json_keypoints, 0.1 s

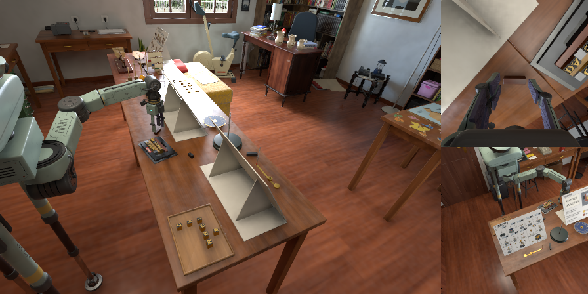R 640 441 43, 0 0 -100, -70 -71 0, 55. Base. Camera 457 -680 746, 37 71 -60, 90 -42 6
{"arm": {"points": [640.5, 441.1, 162.9, 666.5, 467.7, 42.9, 614.1, 414.6, 43.0]}, "base": [0.0, 0.0, 0.000]}

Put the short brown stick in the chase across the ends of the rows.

{"arm": {"points": [640.5, 441.1, 160.9, 666.5, 467.7, 40.9, 614.1, 414.7, 41.0]}, "base": [0.0, -0.2, 0.000]}
